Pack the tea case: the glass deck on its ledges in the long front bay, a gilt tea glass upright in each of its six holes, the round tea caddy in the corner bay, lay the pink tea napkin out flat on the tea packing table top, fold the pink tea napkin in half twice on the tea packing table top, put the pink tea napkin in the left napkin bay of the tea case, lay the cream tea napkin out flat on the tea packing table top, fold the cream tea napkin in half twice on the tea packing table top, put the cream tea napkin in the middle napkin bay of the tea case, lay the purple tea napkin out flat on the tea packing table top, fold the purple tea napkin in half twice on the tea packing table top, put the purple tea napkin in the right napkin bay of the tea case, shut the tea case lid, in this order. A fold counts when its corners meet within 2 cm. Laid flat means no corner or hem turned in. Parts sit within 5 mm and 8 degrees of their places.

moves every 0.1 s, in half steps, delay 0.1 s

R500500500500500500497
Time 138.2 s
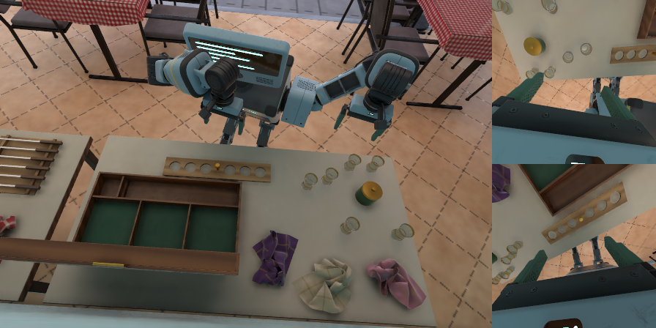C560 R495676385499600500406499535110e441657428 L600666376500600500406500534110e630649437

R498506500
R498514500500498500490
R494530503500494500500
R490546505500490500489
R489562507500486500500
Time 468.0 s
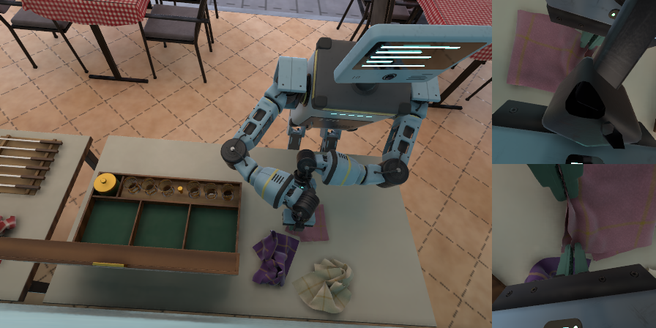C560 R564756323501600493600499494010e505706377 L568751345497589454400500505002e646704361

R490498503501500506500
R490498501501500506508
R490498499500500504500
R490498501500500504506
R492498501500500504500
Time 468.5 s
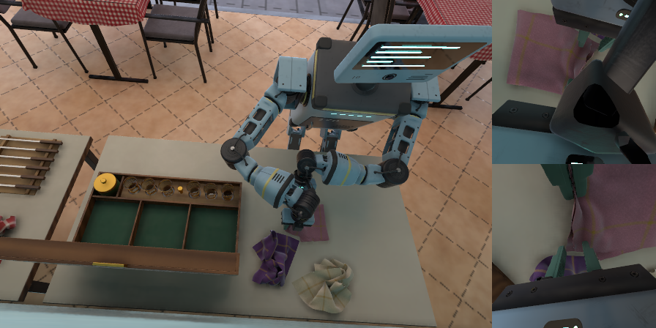C560 R561755323496600493600503494032e505705377 L568751345497589454400500505002e646704361

R494498501500500504500
hold
hold
R500500502
R500502502500500498500
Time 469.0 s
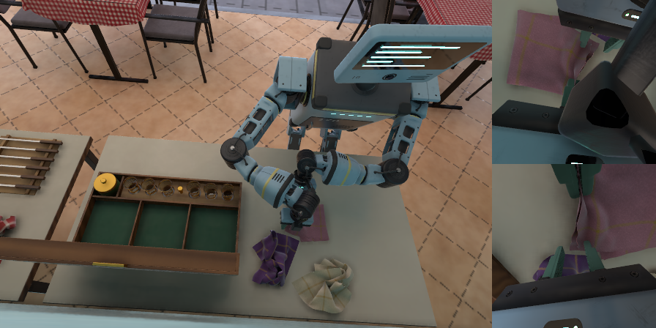C560 R560755324494600493600506494038e505705377 L568751345497589454400500505002e646704361

R500506502499500494500
R502508502499500492500
R502508502499500490500
R500508502499500488500
R500510502499500488500
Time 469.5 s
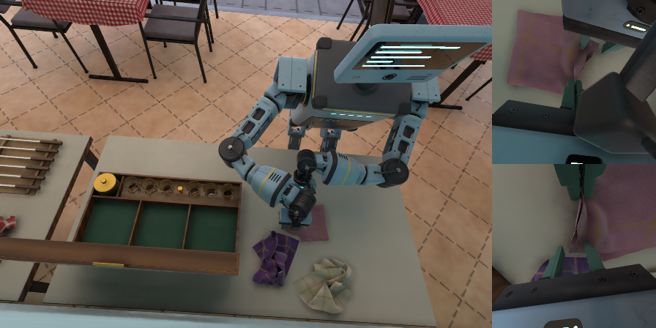C560 R560757324502600493600498494038e502706380 L568751345497589454400500505002e646704361

R502508502499500490500
R500506502499500494500
R500504502500500496500
R500502502
hold
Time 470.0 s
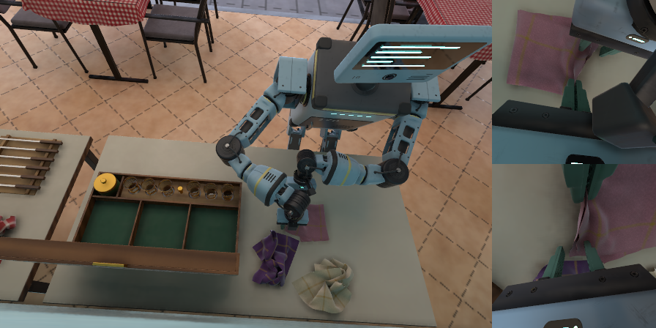C560 R560758325507599492599492494038e501708382 L568751345497589454400500505002e646704361

hold
R502500500500500500497
R504500502500500500491
R504500502
R504500500500500500493
R504500500
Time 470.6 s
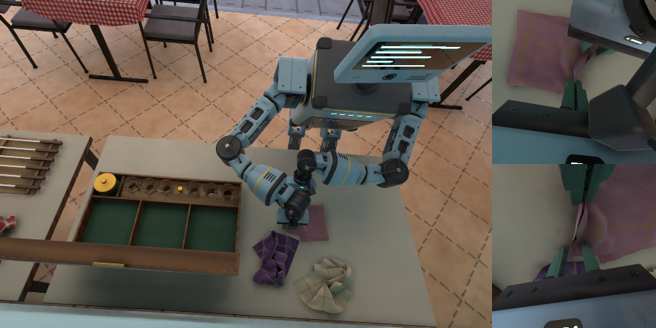C560 R561758325507599492599492494029e501708382 L568751345497589454400500505002e646704361

R504500500500500500496
R504502500
R504502500500500500494
R504500500
R504500500500500500497
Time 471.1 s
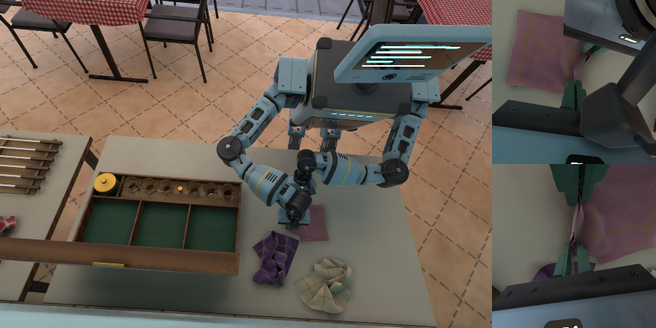C560 R562758325508599492599492494012e502708381 L568751345497589454400500505002e646704361

R506500499
R506502499500500500497
R506500497
hold
R504502500
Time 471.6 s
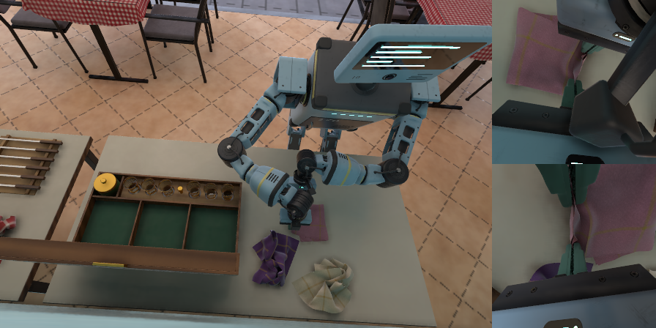C560 R563758324508599492599492494002e503708381 L568751345497589454400500505002e646704361

R504502500
hold
hold
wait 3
R502498500 L502496498
R502492498500500502500 L502492496
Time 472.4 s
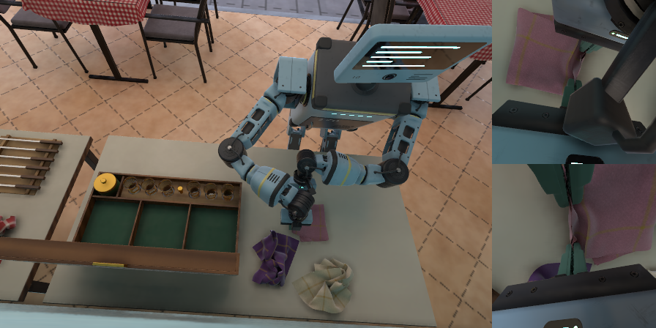C560 R564758324508599492599492494002e503708380 L568751345497589454400500505002e646704361

R505484492500500504500 L501486494
R509478487500500504500 L503480490
R511472487501500506500 L507476489
R513468485501500506500 L513476491500498500500
R515468487501500506500 L518476496500496500500
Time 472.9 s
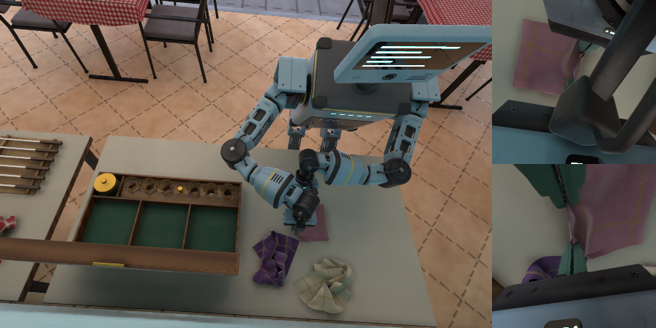C560 R566753322504600492600495494002e506706377 L569746343497589455400500505002e647702360

R519468488501498506500 L522476500500496500500
R523472492500496504500 L524476500500496500500e515486491
R526474494500496500500 L526478500500494498500e517482491
R526474496500496500500 L524478502e519474488
R528474498500496500500 L524478502502496500500e523466486
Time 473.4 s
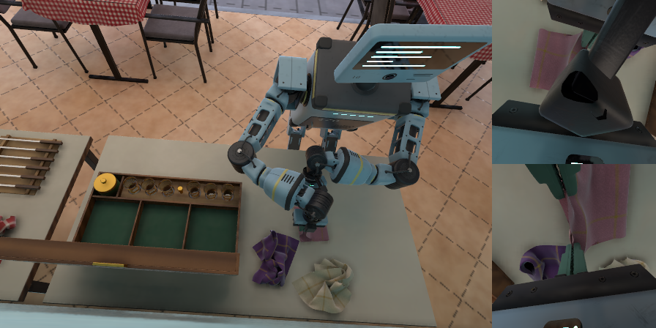C560 R572744319501600493600499496002e513701371 L576739342500589454400500501002e653697356

R530474499500496500500 L526478500502494500500e521470488
R528474500498496500500 L526478500e521470490
R528472502498494500500 L526478500500496500500e521466490
R530474501500494500500 L526478498500494500500e519472492
R532476501 L526478500e521468492
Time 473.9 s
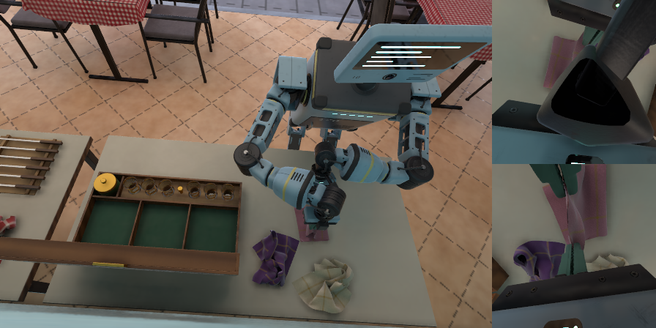C560 R580737320501600492600499501002e519698367 L583733342501589454400500497002e659689354

R530474499500496500500 L526478500500496500500e520460494
R530474499500494500500 L526476500500494500500e522466494
R530474499500494500500e521470486 L526476498e520466496
R532476501500496500500e519460488 L524480500502496500500e520464496
R530472499500496500500e521466490 L524478500500494500500e520468498
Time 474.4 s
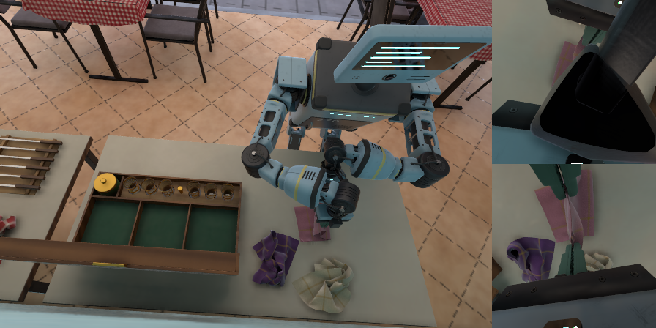C560 R588731320501600493600499505002e524694364 L590728342503589455400500493002e664681352

R530478501500496500500e525484490 L526484500
R532480499500496500500e527486490 L526488500500496500500
R532486499500496500500 L528496502
R532492499500496500500 L530504501
R534504499 L530510501
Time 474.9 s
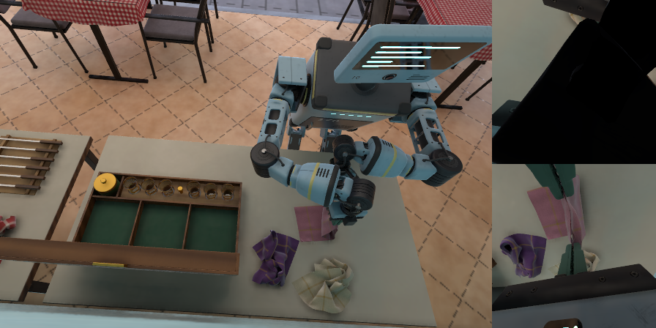C560 R597725320501600493600499509002e533687361 L598724343504589455401499490002e672677352

R536510499 L530514501
R536516503 L530514503
R534518503 L528514504
R530516503 L524514502
R526514502 L522512500
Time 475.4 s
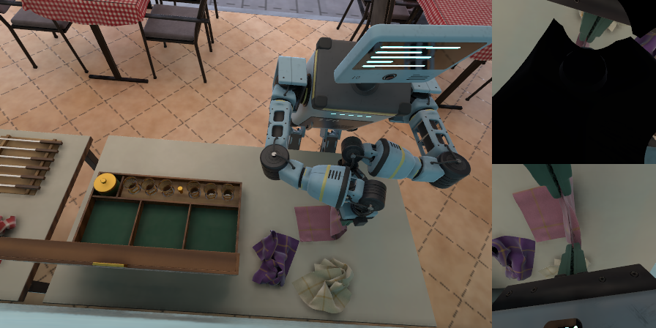C560 R607728320501600493600499510002e541689359 L606727343504589455401499490002e679679351

R520510500 L516508501
R512506501 L510506501
hold
hold
hold
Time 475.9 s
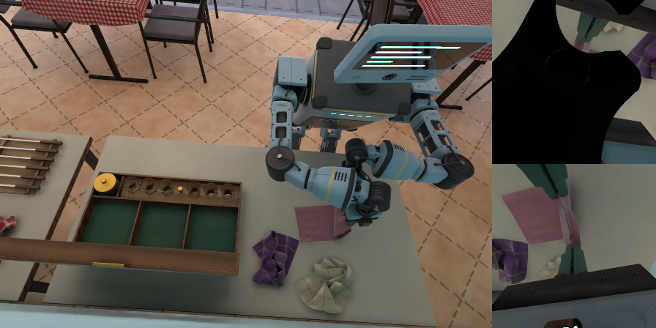C560 R610730320501600493600499510002e543690359 L609729343504589455401499490002e682680351

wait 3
Le498524500
Le498540500
R498500498
R496500498500500498500 L496500498500500498500
R490496497500500496500 L490498499500500496500
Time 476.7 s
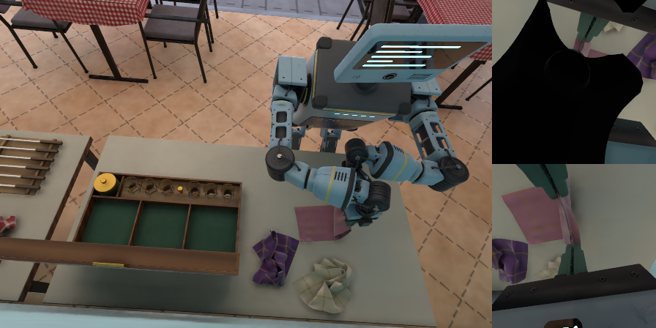C560 R610730320502600493600499510002e542690359 L609729343504589455401500490002e681685351

R482494496500502496500 L482498500499500494500e474480500
R473494494501502494500 L474500498499502494500e468468501
R471498494501500492500 L470502497502502496500e464464503
R471506494501500492500 L470508497502500496500e462464505
R474512496499500492500 L472514496e466476505
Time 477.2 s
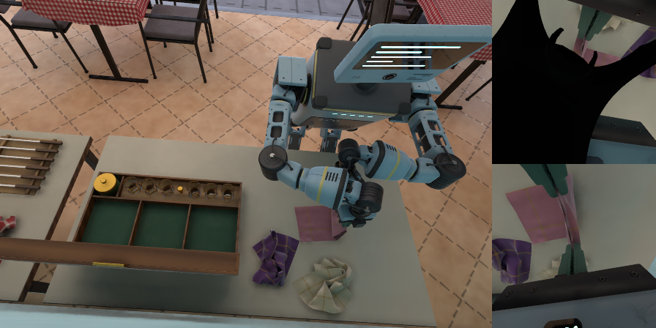C560 R605729319506600493599494509002e537691360 L604729343508589455401504490002e674680351

R474518498499500492500 L474520498
R474522496501500492500 L476522498
R476522496501500492500 L478522498500500498500
R474526496501500492500 L478522498
R472526496499500492500 L476522500
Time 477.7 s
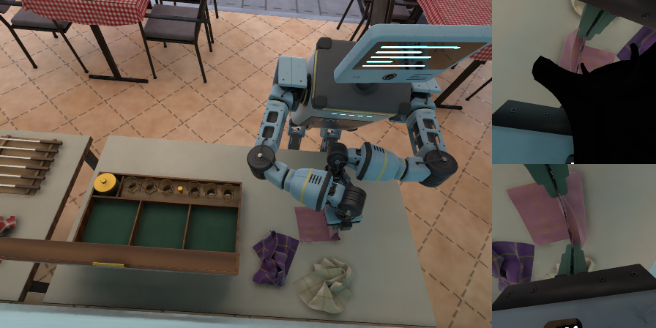C560 R597735318515599494599486509002e526697364 L596735342510589455401506490002e665679352

R474524496499500492500 L476524500
R474524496501500492500 L476524498
R474524496501500492500 L476522498502500498500
R474524498499500492500 L476522500
R476524498499500490500 L476522502
